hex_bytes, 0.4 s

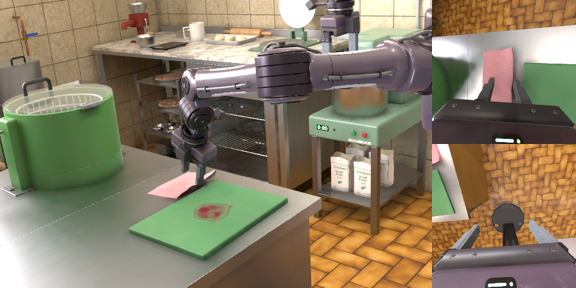R 292 291 1387, 0 100 0, 68 0 73, 110. L -105 520 1284, -15 89 42, 67 41 -62, 42. Camera 1443, -3 33 94, 100 9 0

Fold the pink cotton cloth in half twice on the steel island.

7FA7FF7FE8008008000008387BA7217DC6EE5FE000
